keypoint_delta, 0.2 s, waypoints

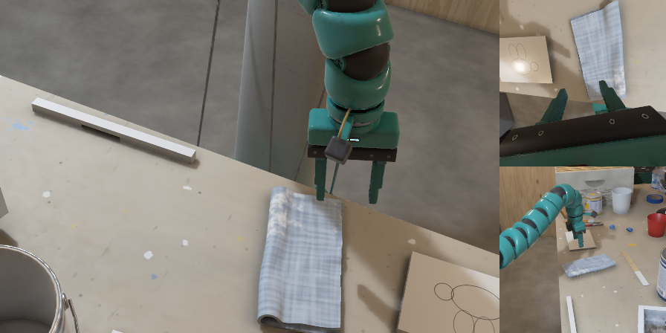R 184 617 560, 11 99 -12, -99 12 12, 60. Camera 745, 6 72 69, 100 -8 0

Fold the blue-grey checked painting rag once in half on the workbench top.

done
